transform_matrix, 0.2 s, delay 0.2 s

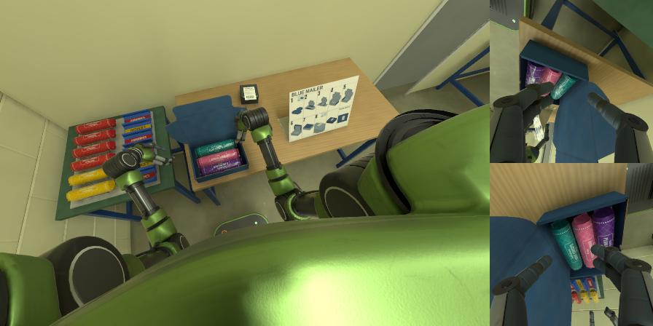R 549 -119 200, 12 32 -94, -98 20 -6, 59, tips 0 -38 146, 12 37 147, -12 40 147. L 537 230 201, 22 -51 -83, 92 39 1, 50, tips 0 33 145, 12 -34 146, -12 -35 146. Base. Camera 90 -18 892, 39 -12 -91, -30 -95 0
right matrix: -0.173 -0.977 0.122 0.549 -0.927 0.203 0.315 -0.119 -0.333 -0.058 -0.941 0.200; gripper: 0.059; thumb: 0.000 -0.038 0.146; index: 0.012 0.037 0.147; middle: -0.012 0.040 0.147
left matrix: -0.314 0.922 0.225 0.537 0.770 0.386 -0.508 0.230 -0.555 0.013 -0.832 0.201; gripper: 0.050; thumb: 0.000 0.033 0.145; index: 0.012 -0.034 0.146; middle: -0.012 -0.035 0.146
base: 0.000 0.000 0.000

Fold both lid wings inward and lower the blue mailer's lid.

right matrix: -0.235 -0.951 0.201 0.580 -0.793 0.307 0.526 -0.204 -0.562 -0.035 -0.826 0.225; gripper: 0.046; thumb: 0.000 -0.031 0.146; index: 0.012 0.031 0.147; middle: -0.012 0.031 0.147
left matrix: -0.293 0.924 0.246 0.595 0.706 0.383 -0.596 0.246 -0.645 0.000 -0.765 0.226; gripper: 0.041; thumb: 0.000 0.030 0.146; index: 0.012 -0.030 0.147; middle: -0.012 -0.030 0.146
